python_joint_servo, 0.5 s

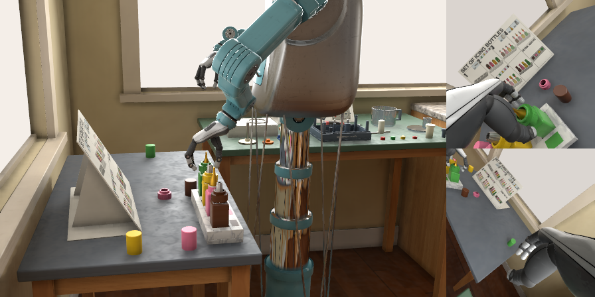R joints -37 52 36 114 80 -63 -34, 299 -449 278, 0 0 -100, 87 50 0, 35, tips 16 22 124, 21 72 126, 4 72 125. L joints 53 42 -117 120 -1 -82 119, 290 182 130, 0 0 -100, -98 -19 0, 53, tips 15 -13 124, 21 -81 126, 4 -81 125. Torso joints 575. Base. Camera 233 1664 588, 0 -96 -26, -100 -1 1
right.servo_j([-0.648, 0.910, 0.620, 1.992, 1.396, -1.091, -0.595])
right.gripper.move(0.035)
right.move_thumb(0.016, 0.022, 0.124)
right.move_index(0.021, 0.072, 0.126)
right.move_middle(0.004, 0.072, 0.125)
left.servo_j([0.923, 0.731, -2.051, 2.101, -0.011, -1.437, 2.081])
left.gripper.move(0.053)
left.move_thumb(0.015, -0.013, 0.124)
left.move_index(0.021, -0.081, 0.126)
left.move_middle(0.004, -0.081, 0.125)
torso.move(0.575)
base.move(0.000, 0.000, 0.000)

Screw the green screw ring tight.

right.servo_j([-0.648, 0.909, 0.618, 1.992, 1.395, -1.091, -0.595])
right.move_thumb(0.016, 0.021, 0.124)
left.servo_j([0.889, 0.691, -2.003, 2.083, 0.038, -1.540, 2.176])
